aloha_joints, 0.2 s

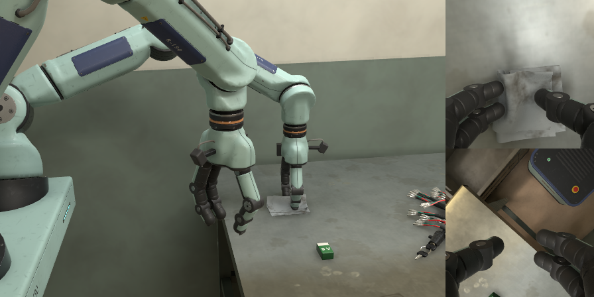R joints -11 31 11 110 -46 61 -104, 520 -90 173, -2 2 -100, -64 76 3, 39, tips 0 -32 177, 15 30 178, -15 30 178. L joints 9 60 7 63 -51 69 76, 742 294 24, 0 2 -100, -10 -99 -2, 37, tips 0 30 176, 15 -29 177, -15 -31 177. Torso joints 493. Camera 424 -954 606, 10 94 -32, 99 -11 -3
[0.156, 1.054, 0.120, 1.096, -0.887, 1.211, 1.333, 0.25, 0.000, 0.030, 0.176, 0.015, -0.029, 0.177, -0.015, -0.031, 0.177, -0.187, 0.541, 0.199, 1.916, -0.804, 1.058, -1.818, 0.25, 0.000, -0.032, 0.177, 0.015, 0.030, 0.178, -0.015, 0.030, 0.178, 0.493]

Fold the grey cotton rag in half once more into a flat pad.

[0.150, 1.041, 0.118, 1.098, -0.886, 1.225, 1.327, 0.25, 0.000, 0.031, 0.176, 0.015, -0.029, 0.177, -0.015, -0.031, 0.178, -0.187, 0.541, 0.200, 1.916, -0.804, 1.058, -1.818, 0.25, 0.000, -0.031, 0.177, 0.015, 0.029, 0.178, -0.015, 0.029, 0.178, 0.493]
